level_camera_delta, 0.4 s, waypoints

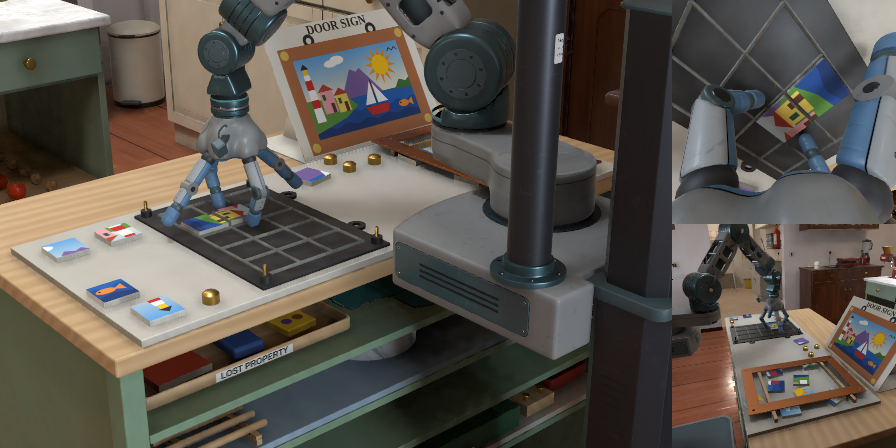R -173 658 1659, 0 100 0, -64 0 77, 73, tips 0 -46 157, 124 0 138, 0 46 157, -123 0 139. Base. Camera 1493, -1 38 92, 100 2 0

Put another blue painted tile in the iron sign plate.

R488467477500485500491t500503501i500500499m500498500r499500500 B500500500
